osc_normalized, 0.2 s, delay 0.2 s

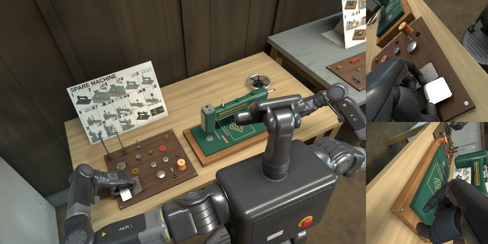R 364 -363 108, 50 3 -86, -5 100 0, 10, tips 15 29 124, 15 64 125, 6 43 75, -10 40 66, -22 39 59. L 368 433 19, 0 -3 -100, -6 100 -3, 21, tips 17 -21 107, 17 -70 108, 6 -45 64, -10 -42 57, -21 -41 52. Base. Camera -245 318 1036, 64 -18 -75, -36 -93 -8

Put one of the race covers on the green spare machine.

[0.000, 0.000, 0.000, 0.000, 0.000, 0.000, 0.79, 0.000, 0.000, 0.000, 0.000, 0.000, 0.000, 0.000, 0.000, 0.000, 0.000, 0.000, 0.000, 0.000, 0.000, 0.000, 0.000, -0.009, 0.049, 0.006, -0.002, 0.000, 0.88, 0.000, 0.000, 0.000, 0.000, 0.000, 0.000, 0.000, 0.000, 0.000, 0.000, 0.000, 0.000, 0.000, 0.000, 0.000, 0.000, 0.000, 0.000]
